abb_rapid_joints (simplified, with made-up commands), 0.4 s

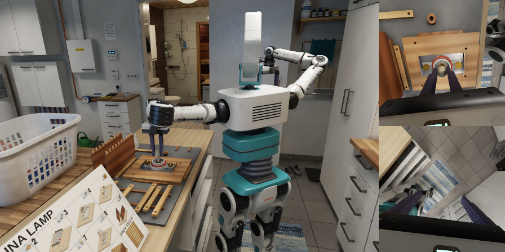R joints -7 122 33 104 -53 102 -150, 350 -369 319, 0 0 -100, 0 -100 0, 128. L joints 66 123 -67 135 -80 83 160, 208 457 108, 0 0 -100, -56 -83 0, 30. Torso joints 409. Base. Camera -895 761 647, 86 -38 -33, -42 -91 -3
T_ROB_R: MoveAbsJ [-7.4,122.0,32.8,103.9,-52.6,102.2,-150.4], v10, fine, tool0;
T_ROB_R: g_MoveTo 128.0;
T_ROB_L: MoveAbsJ [65.9,122.7,-67.1,135.3,-79.5,82.6,160.3], v10, fine, tool0;
T_ROB_L: g_MoveTo 30.1;
Set_torso [408.5];
Set_base [0.0,0.0,0.0];

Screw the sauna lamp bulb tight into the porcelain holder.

T_ROB_R: MoveAbsJ [-7.5,122.1,32.8,103.9,-52.5,102.1,-150.4], v10, fine, tool0;
T_ROB_L: MoveAbsJ [65.5,122.6,-68.3,135.4,-80.5,81.3,160.4], v20, fine, tool0;
T_ROB_L: g_MoveTo 28.0;
Set_base [-0.3,0.0,0.0];
